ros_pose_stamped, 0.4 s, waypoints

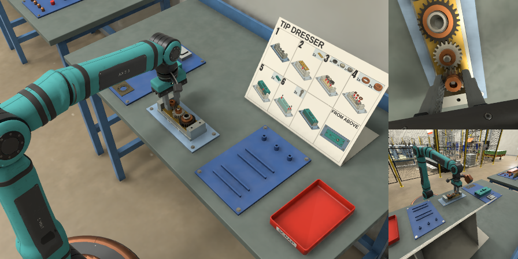R 636 -74 59, 0 0 -100, -94 35 0, 30. Camera -177 -740 1018, 56 40 -72, 52 -85 -7
pose: {position: {x: 0.6360, y: -0.0741, z: 0.0589}, orientation: {x: 0.569, y: -0.822, z: 0.001, w: 0.001}}
gripper: {position: 0.0297}

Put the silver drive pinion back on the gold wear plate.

pose: {position: {x: 0.6356, y: -0.0742, z: 0.0469}, orientation: {x: 0.569, y: -0.822, z: 0.001, w: 0.001}}
gripper: {position: 0.0170}
